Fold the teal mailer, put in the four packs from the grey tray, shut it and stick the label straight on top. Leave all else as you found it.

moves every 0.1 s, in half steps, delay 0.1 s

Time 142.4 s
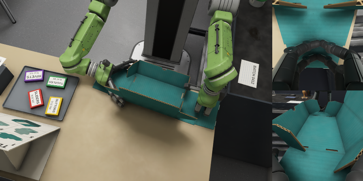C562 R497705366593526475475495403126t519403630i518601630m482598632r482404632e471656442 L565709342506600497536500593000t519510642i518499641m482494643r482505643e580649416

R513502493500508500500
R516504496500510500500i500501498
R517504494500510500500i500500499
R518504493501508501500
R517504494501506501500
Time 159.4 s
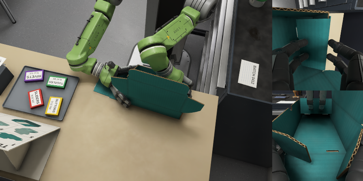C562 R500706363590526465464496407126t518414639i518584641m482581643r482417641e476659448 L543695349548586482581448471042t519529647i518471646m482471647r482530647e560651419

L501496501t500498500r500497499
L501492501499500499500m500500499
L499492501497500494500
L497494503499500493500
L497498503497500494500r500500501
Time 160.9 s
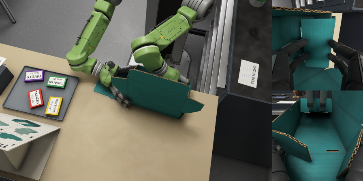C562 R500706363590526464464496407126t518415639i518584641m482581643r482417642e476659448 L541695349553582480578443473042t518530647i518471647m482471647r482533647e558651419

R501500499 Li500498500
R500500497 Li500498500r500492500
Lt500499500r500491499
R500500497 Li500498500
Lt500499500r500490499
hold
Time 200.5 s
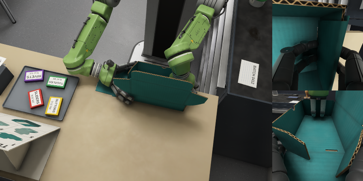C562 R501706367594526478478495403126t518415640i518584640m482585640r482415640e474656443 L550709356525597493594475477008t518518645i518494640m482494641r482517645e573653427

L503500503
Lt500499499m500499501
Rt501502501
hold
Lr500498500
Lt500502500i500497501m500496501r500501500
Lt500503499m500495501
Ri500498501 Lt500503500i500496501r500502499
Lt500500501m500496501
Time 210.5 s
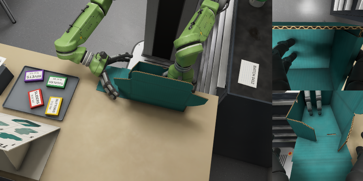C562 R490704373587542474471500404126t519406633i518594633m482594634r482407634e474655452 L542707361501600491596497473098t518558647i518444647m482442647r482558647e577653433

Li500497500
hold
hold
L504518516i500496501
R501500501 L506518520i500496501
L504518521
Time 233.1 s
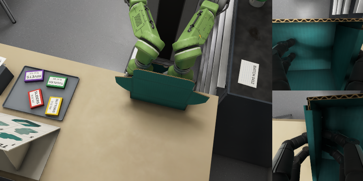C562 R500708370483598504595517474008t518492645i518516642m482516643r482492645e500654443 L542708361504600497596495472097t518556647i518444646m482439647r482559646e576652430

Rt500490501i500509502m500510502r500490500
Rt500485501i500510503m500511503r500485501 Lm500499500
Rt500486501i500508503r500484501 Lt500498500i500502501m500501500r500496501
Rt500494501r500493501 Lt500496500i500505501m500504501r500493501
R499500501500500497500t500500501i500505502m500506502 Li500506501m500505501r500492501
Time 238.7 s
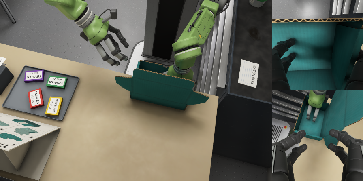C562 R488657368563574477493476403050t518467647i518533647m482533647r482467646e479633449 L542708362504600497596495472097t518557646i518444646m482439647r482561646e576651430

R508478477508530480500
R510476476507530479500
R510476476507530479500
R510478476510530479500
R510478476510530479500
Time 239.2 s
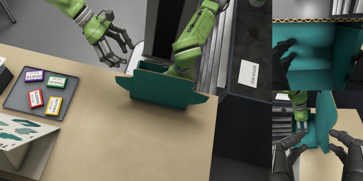C562 R490650361568564464462489408050t518467647i518533647m482533647r482467646e479634450 L542708362504600497596495472097t518557646i518444646m482439647r482561646e576651430

R513476476507530479500
R513476476507530479500
R511476474507530479500
R507482482505524483500
R503492491503512491500
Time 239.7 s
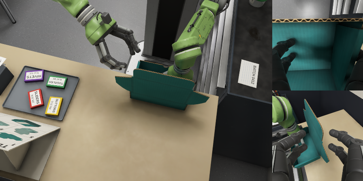C562 R493644354568554450438506422050t518467647i518533647m482533647r482467646e480634451 L542708362504600497596495472097t518557646i518444646m482439647r482561646e576651430

hold
hold
hold
R517514489t500506500i500494500m500494500r500505500e503518491 L500512506496500496500e497502500
R534530474t500511500i500489500m500488500r500511500e503516491 L500512506491500497500e504512518
R541534467t500511500i500488500m500488500r500512500 L501512507489500497500
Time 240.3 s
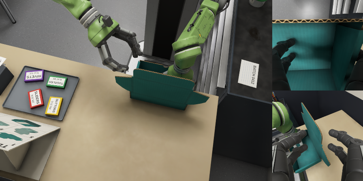C562 R496646351568553449436508424044t518471647i518530647m482530647r482469646e481636451 L542708362503600496596495472097t518557646i518444646m482439647r482560646e576651431

R538532470t500505499i500494499m500493499r500506499 L501512507489500497500r500497501
R522520483t500514495i500481493m500481493r500519493 Lt500500501
Rt500501500i500499500m500498500r500501500 Li500501501
Rt500506499i500491498m500490498r500509498 L500512506497498494500t500499500m500501500r500498500
Rt500495502i500507503m500507503r500494503 Lt500497500i500503501m500503501r500496500
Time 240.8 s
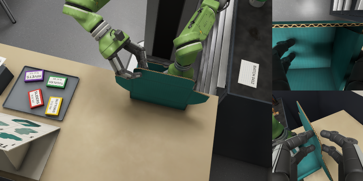C562 R502651346568553449436508424016t518483645i518515644m482515645r482485644e483638449 L542707362502600491596496471098t518557647i518444646m482439647r482559647e577653434

Rt500499501i500502502m500502502r500498502 Li500504501m500504501r500495500
Rt500502501i500500502r500500502 Li500503502m500502501r500497501
R501500501m500501501 Lt500499500i500502501m500499500r500499500
Rt500504500i500495500r500504500 Li500501501
Rt500504500i500495500r500504500 Lt500501500m500498499r500499500
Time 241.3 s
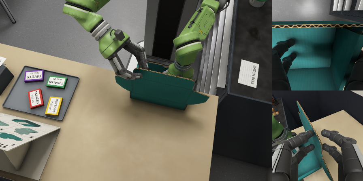C562 R502651346567553448436508424014t518485646i518515647m482517647r482485646e483638449 L542707362502600491596496472097t518556647i518444646m482441648r482558647e578653434

Rt500504500i500495500r500504500
Rt500504500i500495500m500500499r500504500 Li500500501r500500501
Rt500504500i500495500r500504500 Lm500499500
Rt500505500i500495500r500504500 Lm500499500
Rt500499500i500499500r500505500 Lr500499500
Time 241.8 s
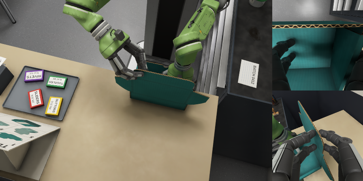C562 R502651346567553448436508424002t518490647i518509647m482517646r482491646e483638449 L542707362502600491596496472098t518557647i518444646m482439647r482559647e578653434

R499500501499500501500r500505500 Li500499501m500499500
R500502506486496506500t500511495i500483492m500485495r500513494
R503504511472492509500t500523488i500470482m500471486r500526483
R503504514466492509500t500529482i500461471m500463477r500533474 Li500500501r500499500
R503504514465492510500t500527483m500466478 Lt500499500i500501501m500501500r500498500
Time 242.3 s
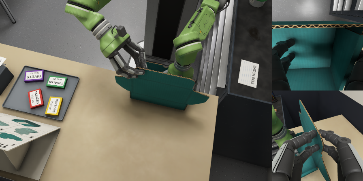C562 R503651348567548444439494421000t518493646i518507646m482513645r482498645e484641452 L542707362502600491596496472098t518557646i518444646m482438647r482559647e578653434

R502504513465492510500t500525485m500466479 Lt500498500i500502501m500502500r500497500
R502504513465492510500i500460470
R502506513465492510500i500461471r500532476 Lr500499500
R503508511465492513500 Li500501501
R502508510465494513500m500469480
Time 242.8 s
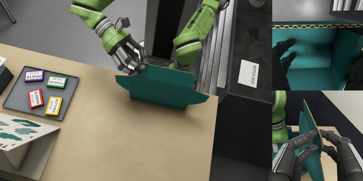C562 R504652351568536436447463423000t518495645i518507647m482511644r482497644e486648460 L542707362502600490596495472097t518556646i518444646m482440647r482558646e577653434

R502510510465494513500 Lm500499500
R503510508463492514500
R503510508463492514500 Lt500500501
R503512508466494514500
R501512507465494516500m500470482
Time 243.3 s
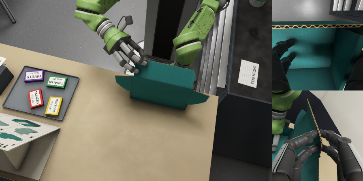C562 R504654354569523431458434437000t518495645i518507646m482510644r482497644e488655466 L542707362502600490596495472097t518557647i518444646m482439647r482558646e577653434

R501512507465494516500 Lt500499500
R501514507466494517500
R501514507465494519500
R500514506466496517500
R500512506466496517500
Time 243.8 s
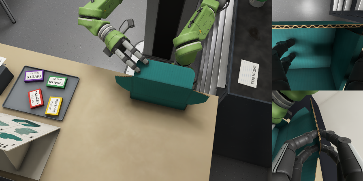C562 R505657356570511429473413460000t519495645i518507646m482509644r482497644e489660470 L542707362502600490596495472097t518557647i518444646m482439647r482558646e577653434

R500514503465496519500
R501514501465498519500e500526503 Le499502504
R501512501466498517500
R500512503468498519500m500472483r500534475
R501512501466500520500
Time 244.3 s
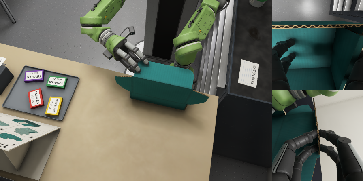C562 R505660357571499429490401491000t519495645i518507646m482508644r482496645e490667472 L542707362502600490596495472097t518557647i518444646m482439647r482558646e577652434

R501512501465500519500
R500512500466500517500
R499512499468502519500m500473484r500533476
R497512497466502520500
R497512497465502519500i500461471m500474484r500534475
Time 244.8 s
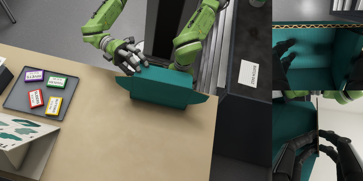C562 R505664357571490430505402519000t519495645i518507646m482508643r482495645e489669471 L542707362502600490596495472098t518557647i518444646m482439647r482558646e578652434

R499510499470502516500r500535474
R500502500493502504500
R501492501517500491500
R501486504528498486500
R500486503531498486500
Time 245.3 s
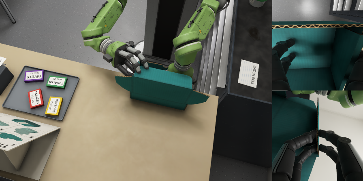C562 R505664356571488431507403525000t518494645i518507646m482508643r482495645e489671471 L542707362502600490596495472098t518557647i518444646m482439647r482558646e578652434

R500486503531500486500
R501486504530500484500
R501486501530500484500i500461471m500475486
R500486500530500484500
R500488500530500484500
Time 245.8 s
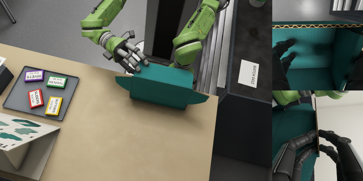C562 R505661357571498429492400495000t518494645i518507646m482508644r482496645e490668472 L542707362502600490596495472098t518557647i518444646m482439647r482558646e577652434

R500488497530502484500m500474485
R500488497530502484500
R500488497530502484500
R500488497530502484500
R500488497528502486500
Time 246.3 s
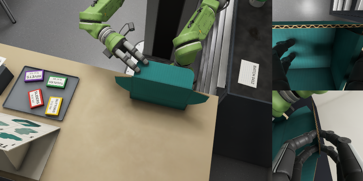C562 R505658356570508429477408467000t518494645i518507646m482509644r482497644e489665471 L542707362502600490596495472098t518557647i518444646m482439647r482558646e577652434

R500492500517502491500i500461470m500472483r500533475
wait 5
R501498501
hold
R503498500
hold
hold
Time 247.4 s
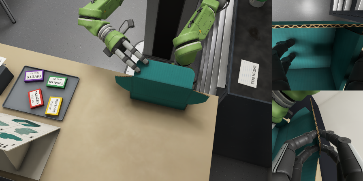C562 R505657356570512429472414458000t518494645i518507646m482510644r482497644e489663470 L542707362502600490596495472098t518557647i518444646m482439647r482558646e578652434

R500498500t500519489i500468479m500478488r500526483
Rt500507497i500488495m500492497r500510496
R499498501501500499500t500499500i500501500m500501500r500499500
R496496504503500497500t500499500
R490496510504500499500t500498499i500501499m500501499r500499499
R480494517504500499500t500498499i500501499m500502499r500499499
R457488539507502496500t500494500i500506500m500506501r500493500 L501512504
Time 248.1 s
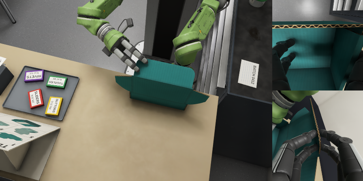C562 R504656356570512430471415456002t518492646i518510647m482512645r482494645e489663470 L542707362502600490596495472098t518557647i518443645m482439647r482558646e578652434

R438482557513502493500t500488501i500513500m500513502r500485501
R435490549521500490500t500484501i500517500m500518502r500481502
R442502525528498488500t500482501i500518500m500520501r500480501
R455510500532496487500t500484500i500515500m500517500r500483500
R465516485534496486500t500490500i500510500m500509500r500489500
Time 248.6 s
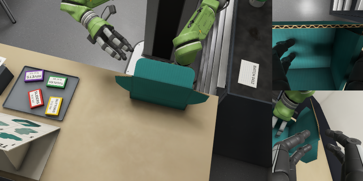C562 R488654367571519432464427442042t518471647i518529647m482532646r482473646e485659469 L542707362502599490596495472098t518557647i518443645m482439647r482558646e577652434

R469518480534496486500m500502500
R472518483534496486500m500498500
R473518482534498486500
R472518480534498486500
R470518479534498486500
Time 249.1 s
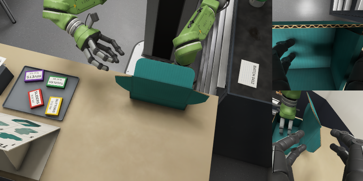C562 R480659362576527442458452423056t518464646i518536646m482537646r482465646e477655460 L542707362502600490596495472098t518557647i518443645m482439647r482558646e577652434

R472518480532496487500
R472518480532496487500
R472520480532498487500
R472522480534498488500
R473526476532498487500
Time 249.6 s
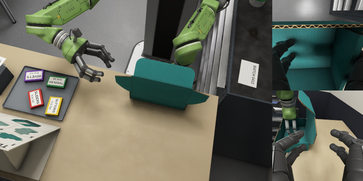C562 R472665357583532454457484411056t518464646i518536646m482536646r482465646e467647447 L542707362502600490596495472098t518557647i518443645m482439647r482558646e578652434

R476542462527498490500
R481560448521500493500
R502558443
R526546447
R549526459500502503500
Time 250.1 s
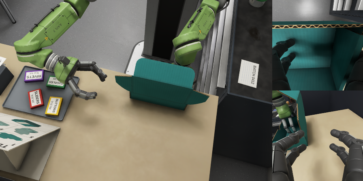C562 R468677346587533464459509409056t518464646i518536646m482536646r482465646e456639430 L542707362502600490596495472098t518557647i518444645m482439647r482558646e578652434

R561506470
R544500484
R517500494
hold
hold
